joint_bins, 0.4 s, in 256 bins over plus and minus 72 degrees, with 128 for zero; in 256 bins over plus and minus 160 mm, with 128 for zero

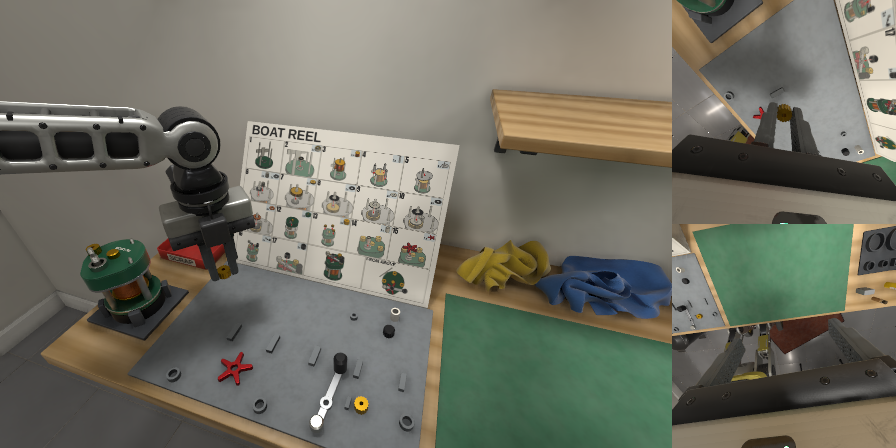R joints 131 64 -98 100 -66 115 -140, 370 -330 362, 0 0 -100, 0 -100 0, 110. L joints 109 54 -116 101 99 -78 86, 448 274 131, 0 0 -100, 68 -74 0, 19. Torso joints 418. Base. Head 13 36. Camera 125 20 481, 79 18 -58, 23 -97 0

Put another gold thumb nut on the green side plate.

128 128 128 128 128 128 128 255 133 136 124 118 130 124 158 0 129 128 128 128 128 128
